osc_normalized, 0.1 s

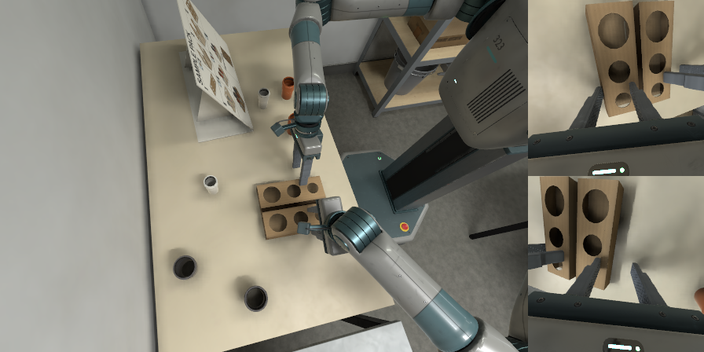R 560 63 37, -1 32 -95, 4 -95 -32, 62. L 551 219 44, 1 -30 -95, 3 -95 30, 54. Camera 765 365 779, -12 -38 -92, -99 15 6

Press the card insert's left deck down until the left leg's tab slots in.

[0.000, 0.000, 0.000, 0.000, 0.000, 0.000, 0.02, -0.001, 0.005, -0.006, 0.000, 0.000, 0.000, 0.16]
